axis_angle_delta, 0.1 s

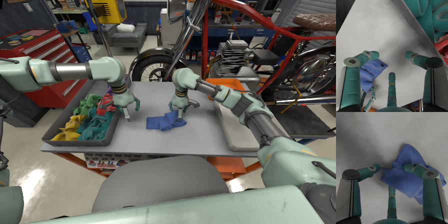R 514 -121 908, 0 0 -100, -37 93 0, 61, tips 0 -38 146, 33 19 147, -33 19 146. L 488 143 977, 0 0 -100, 37 93 0, 66, tips 0 41 147, 35 -21 146, -35 -20 147. Base. Head -7 50. Camera 104 -9 1419, 64 -7 -77, -11 -99 0

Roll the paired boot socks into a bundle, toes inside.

right position: 0.0 0.0 0.5; gripper: 6.0; thumb: 0.0 0.0 0.0; index: 0.0 0.0 0.0; middle: 0.1 0.0 0.0
left gripper: 6.6; thumb: 0.0 0.0 0.0; index: 0.0 0.0 0.0; middle: 0.0 0.0 0.0
base: 0.0 0.0 0.0
